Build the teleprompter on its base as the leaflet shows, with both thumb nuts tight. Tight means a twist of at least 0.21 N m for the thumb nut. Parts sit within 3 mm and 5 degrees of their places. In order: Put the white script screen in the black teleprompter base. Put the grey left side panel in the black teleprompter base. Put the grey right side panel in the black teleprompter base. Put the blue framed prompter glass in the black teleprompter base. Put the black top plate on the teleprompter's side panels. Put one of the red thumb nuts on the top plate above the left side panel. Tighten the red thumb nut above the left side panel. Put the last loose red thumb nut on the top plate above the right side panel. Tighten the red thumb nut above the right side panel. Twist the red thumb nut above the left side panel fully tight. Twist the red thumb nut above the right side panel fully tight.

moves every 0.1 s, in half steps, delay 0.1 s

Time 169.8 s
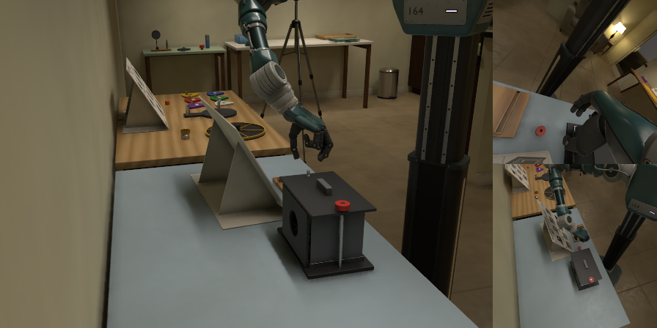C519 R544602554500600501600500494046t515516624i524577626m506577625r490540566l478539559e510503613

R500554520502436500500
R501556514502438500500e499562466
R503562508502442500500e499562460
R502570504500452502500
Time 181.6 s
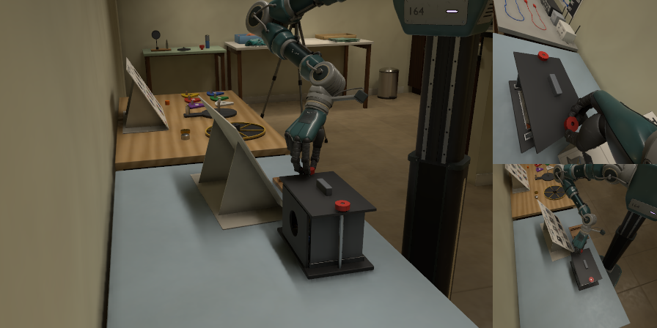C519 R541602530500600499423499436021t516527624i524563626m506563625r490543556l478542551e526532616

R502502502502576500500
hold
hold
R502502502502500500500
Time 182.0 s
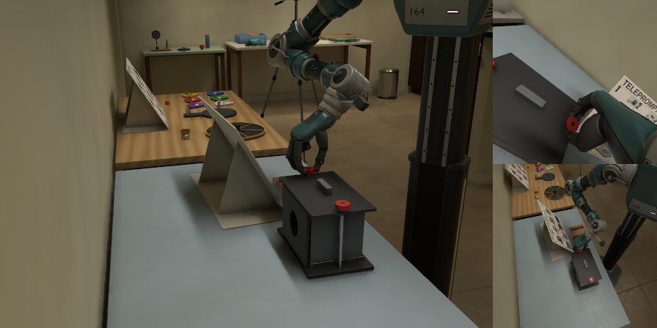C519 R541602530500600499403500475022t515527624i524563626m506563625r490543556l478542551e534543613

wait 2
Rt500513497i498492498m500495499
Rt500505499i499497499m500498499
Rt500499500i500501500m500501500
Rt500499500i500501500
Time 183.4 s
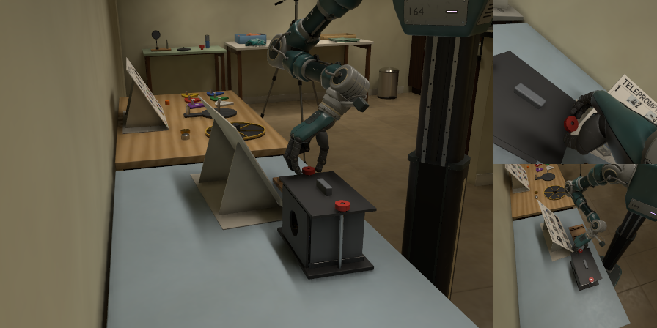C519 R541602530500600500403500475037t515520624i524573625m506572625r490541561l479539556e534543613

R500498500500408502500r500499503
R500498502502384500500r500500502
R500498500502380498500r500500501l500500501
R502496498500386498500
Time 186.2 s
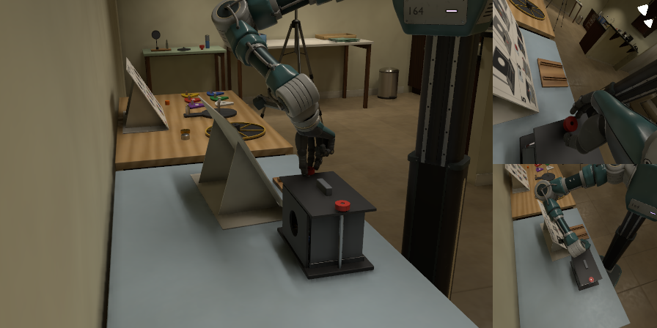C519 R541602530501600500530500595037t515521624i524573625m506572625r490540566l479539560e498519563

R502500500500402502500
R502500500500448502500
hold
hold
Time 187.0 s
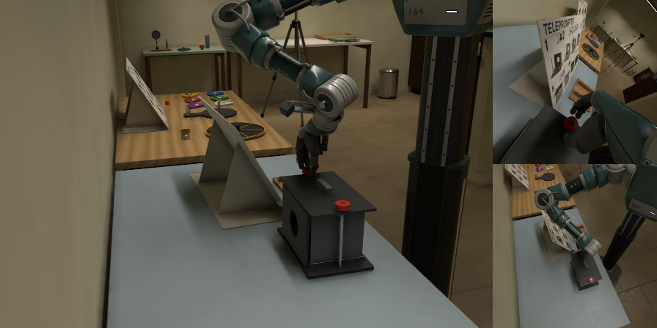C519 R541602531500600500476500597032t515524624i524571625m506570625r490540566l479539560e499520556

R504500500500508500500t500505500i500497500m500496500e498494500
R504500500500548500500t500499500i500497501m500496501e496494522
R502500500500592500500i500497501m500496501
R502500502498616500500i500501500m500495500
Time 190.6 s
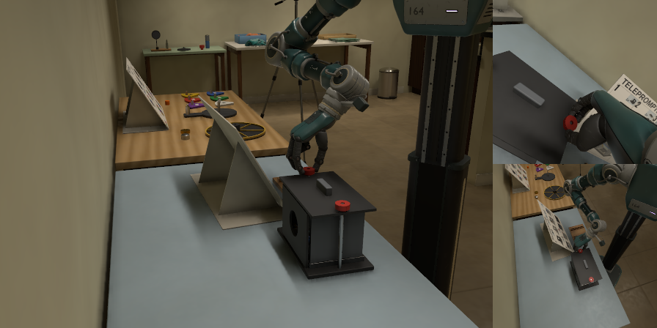C519 R541602531500600500403499475021t515528624i524565626m505561625r490543556l478541551e533542613

Rt500499500i499500500m500501500
Rt500499500i499501500m500501500
Rt500498500i500502500m500501500
Rt500498500i500502500m500502500
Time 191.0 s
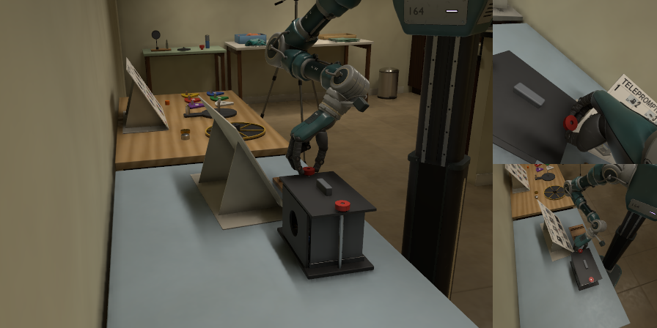C519 R541602531500600500403500476024t515526624i523567626m505564626r490543556l478541551e533543613

Rt500496500i500504500m500505500
Rt500496500i500505499m500509499r500499502l500499501
Rr500498506l500498505
Ri500501500m501504500r500499504l500499504
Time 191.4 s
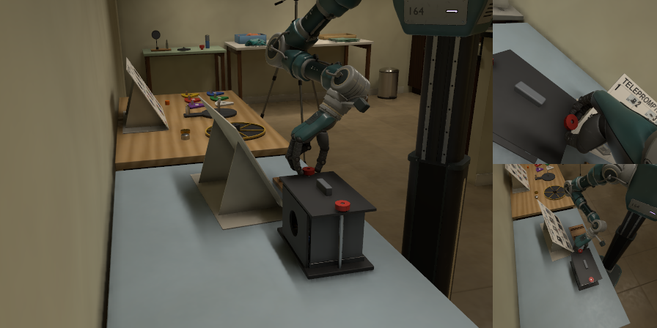C519 R541603531500600500403500475034t515522624i524572625m505571625r490543557l478541551e534543612

R500500498500498500500r500498506l501499506
R500500498500462500500m501499500r500499505
R500500496500416500500m500499500l501499504e424396524
R500498498500386500500r500500502
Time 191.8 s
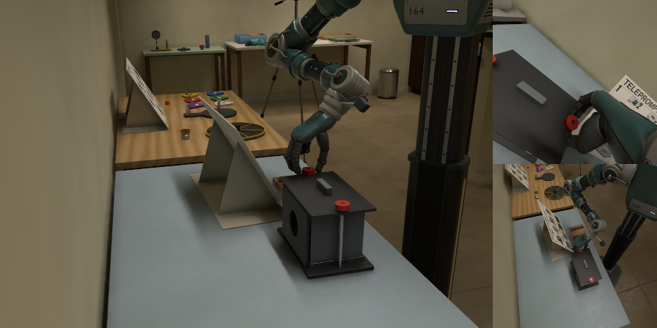C519 R541603531500600500409500460036t515522624i524572625m507573625r490540564l479539558e527534615

R500498498500378500500l500500501
R502498500500384500500
R504498500500392500500
R504498500502406498500
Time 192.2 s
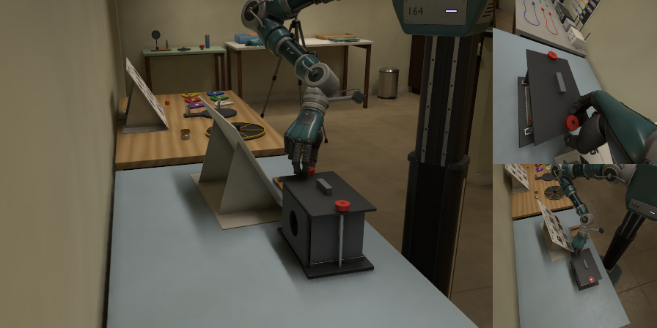C519 R541603531499600500467500406036t515521624i524572625m506572625r490540566l479539560e514511616

R502496498500426498500
R500496496498444498500
R502498498500452500500
R502498498500454500500
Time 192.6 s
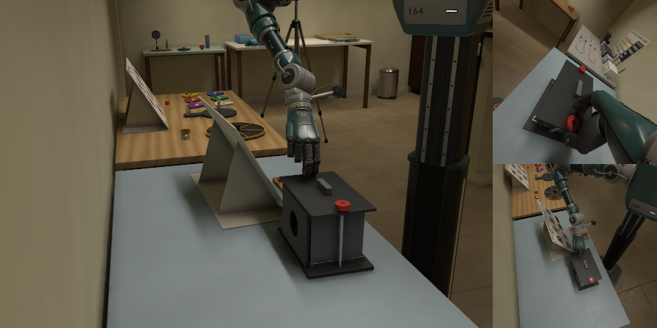C519 R541603530499600500516500401036t515521624i524572625m506572625r490540566l479539560e511505614

R502498498500454500500e480482479
R502498500500456500500
R502498500500454500500
R504500500500454500500
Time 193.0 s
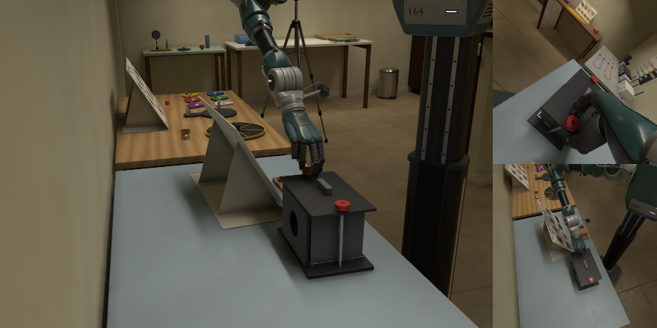C519 R541602530499600500545501411036t515521624i524572625m506572625r490540566l479539560e507502610

R506500498500456500500
R508498497500454500500
R508498497502438500500e483512467
R506498498502416500500e478520456
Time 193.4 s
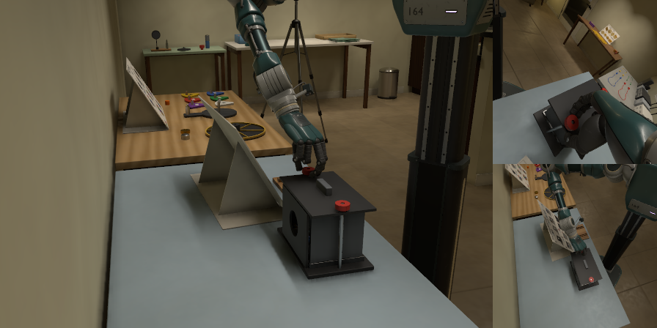C519 R541603530499600500572501430036t515521624i524572625m506572625r490540566l479539560e505504606

R506498498502396500500
R506498500502384498500
R506498500502380500500
R504500500502378500500
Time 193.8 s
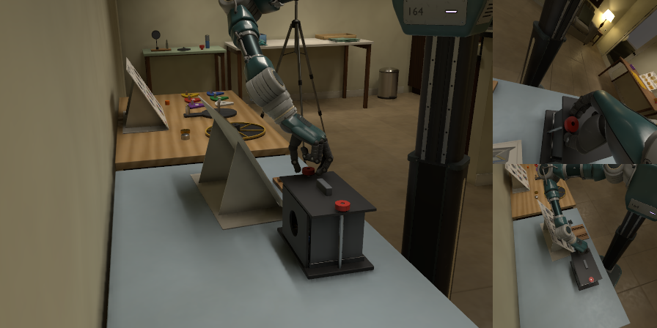C519 R541603530500600500600500496036t515521624i524572625m506572625r490540566l479539560e501512592

R504500502502378502500e482530401
R504500502502378502500
R502500502502378502500
R502500502502378502500
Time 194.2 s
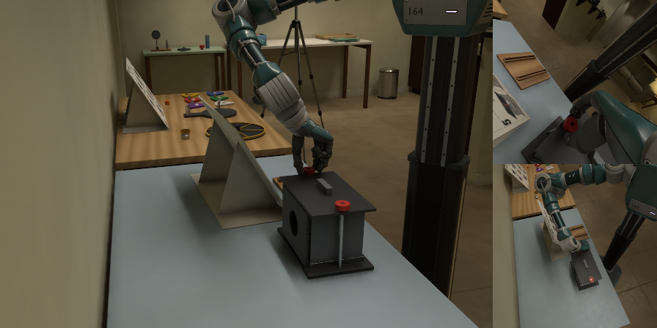C519 R542602531501600499569500573036t515521624i524572625m506572625r490540566l479539560e498518572

R502500500502378504500e501514414
R502500500500378504500
R502500500500398504500
R504500500500444502500
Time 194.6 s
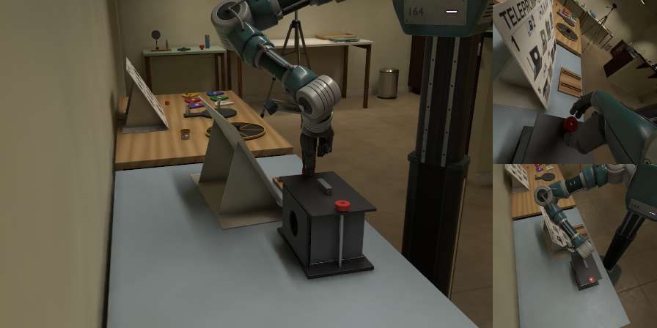C519 R541602531501600500491500600036t515521624i524572625m506572625r490540566l479539560e499520558

R504500500500482502500
hold
hold
Rt500505500i500495500m500495500
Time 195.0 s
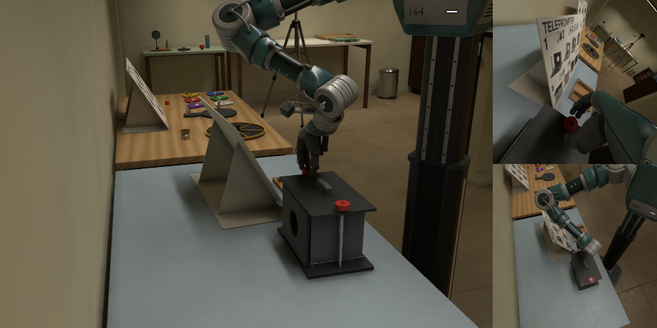C519 R541602531500600500476500597036t515521624i524572625m506572625r490540566l479539560e499520556

hold
Ri500495500m500495500
Rt500501500i500495500m500495500
Rt500499500i500495500m500495500
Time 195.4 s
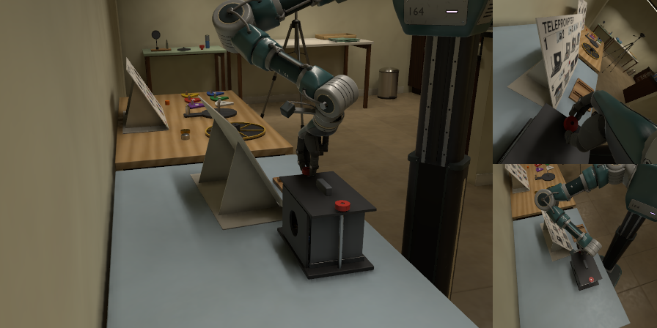C519 R541602531500600500476500597026t515525624i524567626m506566625r490540566l479539560e499520556

Ri500499500m500495500
R502500500500520500500t501506499i500497499m500499499
R502500498500566500500t501513497i499495498m500497498r500500497l501500498
R502500498500604500500t501514497i499494498m500496498
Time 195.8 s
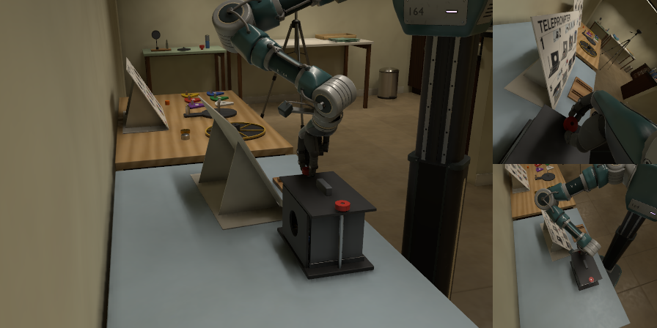C519 R541603531500600500495500600024t514526624i524565625m506564625r490540565l479539559e499520559

R502500500498620500500i499493498m500495498r500500497l501500497e494484575
R502498500498622500500t503513497i499492498m500494498r500500497l501500497
R502498500498622498500t504515496i498491498m500493497
R502498500498622498500t504516496r500500497l500500498
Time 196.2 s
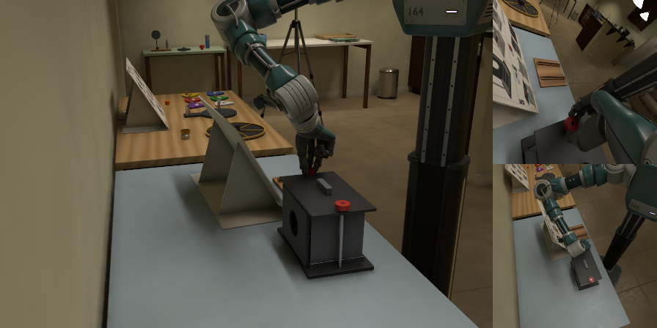C519 R541603530499600501571500570022t514527624i524565625m507564625r490540561l479539556e498517575

R502500500498622500500l500500498
R502500500498622500500r500501497l500500498
R502500500498622500500e520456597
R500500502498620500500r500501498l500501498
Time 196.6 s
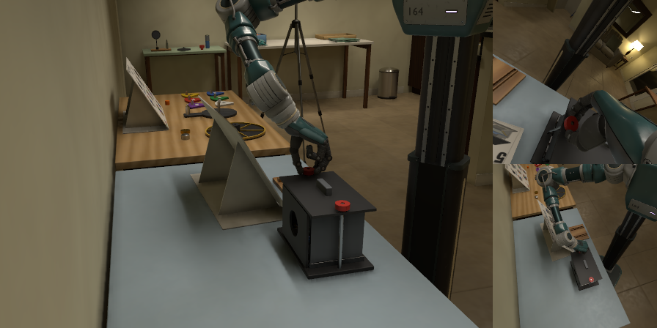C519 R541603530500600501600501492022t514527624i524565626m507564625r490541558l479539553e501511594

R500500502498618500500
R500500502498606502500
R500500502498580502500r499501499l500501499
R502500502498558500500
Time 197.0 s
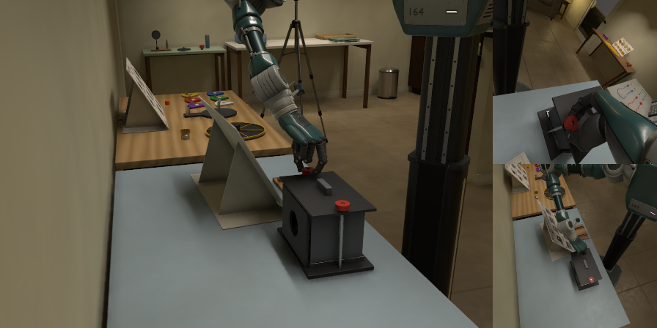C519 R541603530500600501570501428022t515528624i524566626m507564625r490542557l479540552e506504607

R502502502498548500500
R502502502498546502500
R504502502498544502500
R504502502500544502500e520510525
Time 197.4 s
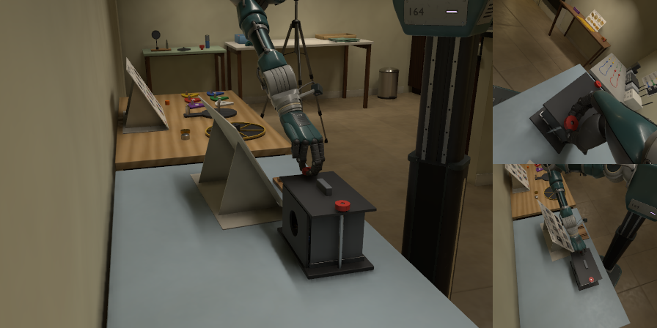C519 R541603530500600500542500409022t515528624i524566626m507564625r490542556l478541551e508503610

R502502502500544500500
R502502502500548500500
R502502502500548502500
R502502500500546502500t502514496i498489497r500501499l500501500
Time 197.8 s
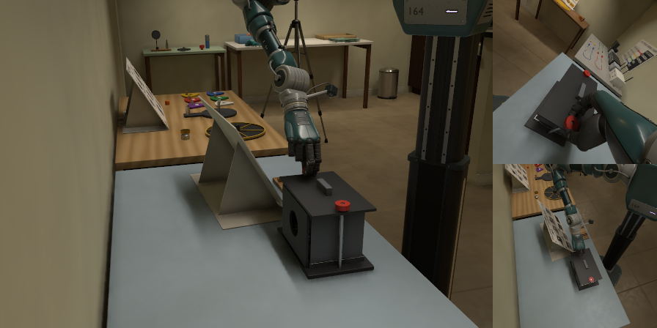C519 R541602530500600501512501401022t515528624i524566626m507564625r490542556l478541551e511505614

R502502502500560502500
R502502502498584502500
R502502500498602502500
R502502500498614502500
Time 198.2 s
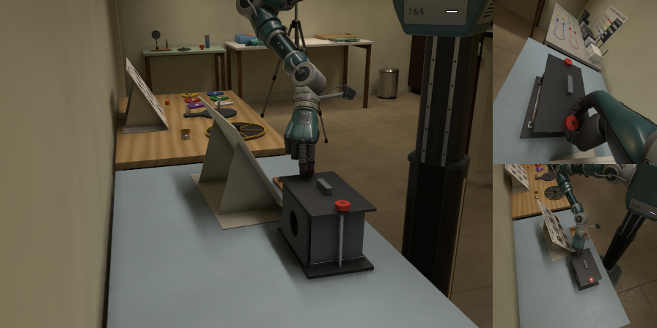C519 R541602530500600500459500409022t515528624i524565626m507564624r490543556l478542551e516514617

R502502500500620500500
R504504502500622500500
R504502502502604502500t502516496i499491497m499495499
R504502502502562502500
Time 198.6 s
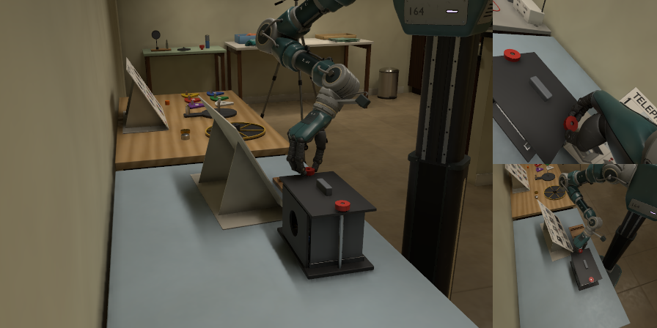C519 R541602530500600499406500466022t515527624i524565626m506563624r490543556l478542551e531539614

hold
hold
Rt502513496i498492497m500496498
Rt500506499i499497499m500499499
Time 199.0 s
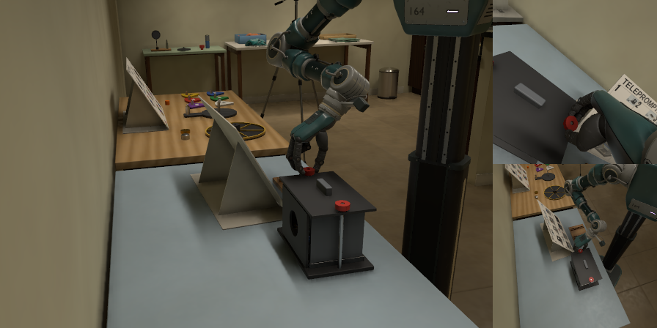C519 R541602531500600499403499475022t516527624i525565625m506563625r490543556l478542551e534543613

Rt499500500i500501500m500501500
R502502500502500500500t500499500m500501500
Rt500499500i500502500m500502500
Rt500498500i500502500m500503500
R504500498t500496500i500505500m500506501r500500501
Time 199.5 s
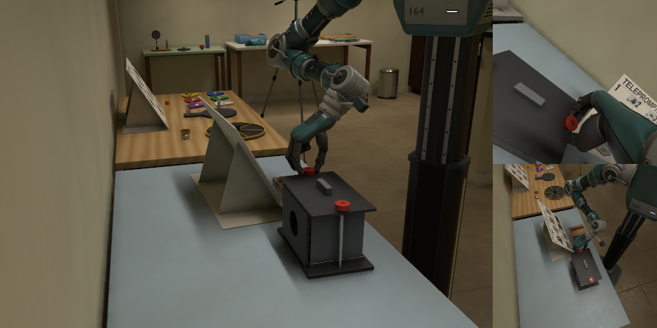C519 R541603531500600500403500476026t516525624i525568625m506565625r490543556l478542551e534543613

Rt499495500m500507501r500499502l500500503
Rt500497500i499503500r500498506l501498505
Rt500499500r500499504l500499503
R502500498500496500500r500497504l501498504
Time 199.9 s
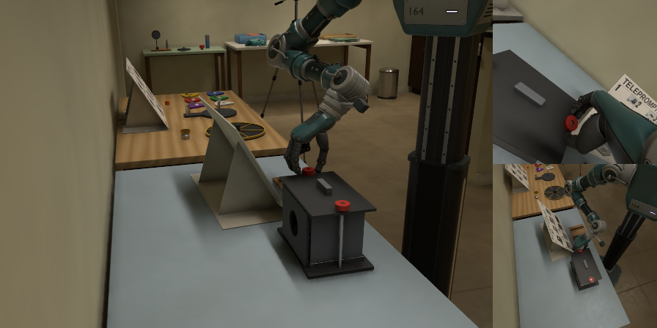C519 R541603531500600500403500475036t515521624i524572625m506572626r490541560l478540555e534543613

R502500498500462500500r500498503l501499504e459450513
R502500498500416500500r500499503l501499503
R500498500502386500500l500500502
R500498500502378500500m501500500r500501502
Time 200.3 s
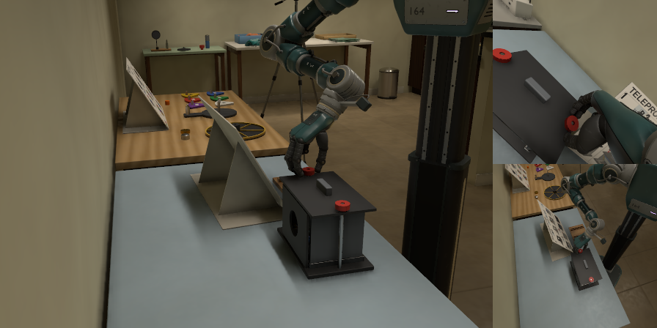C519 R541603530499600500419500442037t515521624i524572625m506572626r490539564l479539559e523528616

R502498498500384500500
R504498500500392498500
R504498500500406498500r500500501
R502498500500428498500
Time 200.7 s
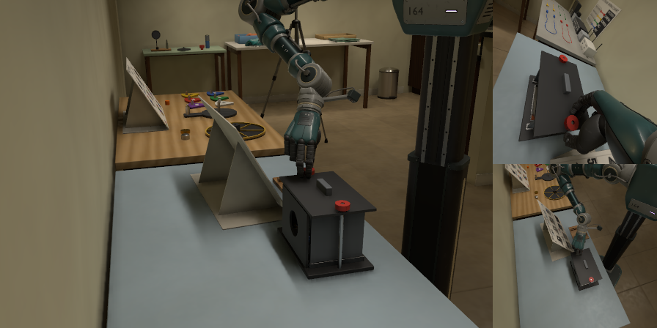C519 R541603531499600501484501401037t515521624i524572625m507572626r490540565l478539560e513508616

R502498498500444498500
R502498498500452498500
R502498498500454500500
R502498498500454500500e480482479
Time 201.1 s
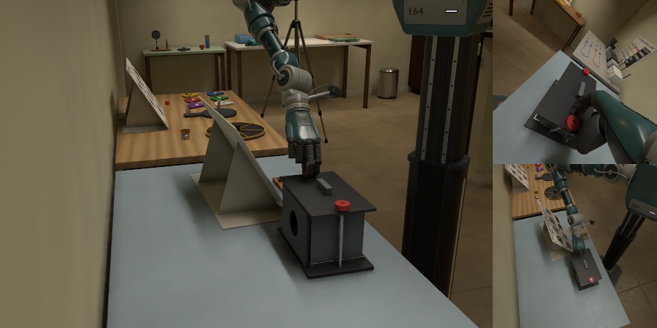C519 R541603530500600501524501403037t515521624i524572625m507572626r490540566l478539560e510505613

R502498500500454500500
R502498500500452500500
R504500500500452500500
R506498498500454500500
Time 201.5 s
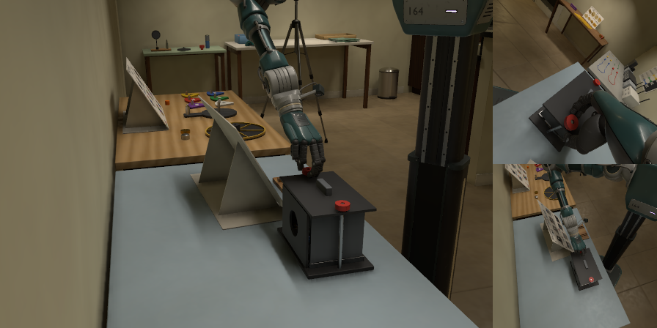C519 R541603531499600500554501416037t515521624i524572625m507572626r490540566l478539560e507503609

R508498497500452498500e486504477
R508498499502432500500e483516463
R506498498502410500500
R506498498502394500500
